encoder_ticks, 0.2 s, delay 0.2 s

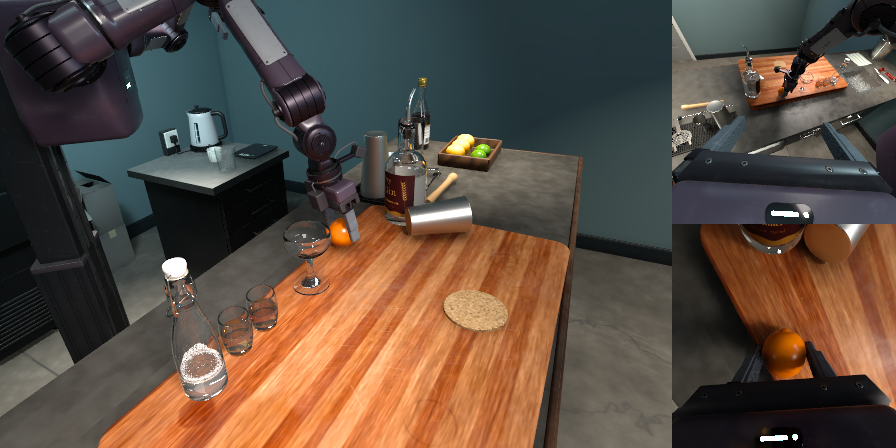R joints 116 -15 147 100 36 3 -14, 531 -314 78, 24 0 -97, 39 -92 9, 59. L joints 81 68 -42 127 -66 29 -81, 417 89 447, 23 -78 -58, -94 -33 7, 110. Torso joints 883. Camera 327 -1044 495, 22 86 -47, 96 -27 -4
3372,1879,3719,3190,2455,2088,1885,59,2972,2821,1568,3493,1302,2378,1130,110,883

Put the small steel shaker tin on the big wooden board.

3344,1928,3677,3140,2559,2115,1886,56,2972,2820,1567,3492,1302,2377,1130,110,883
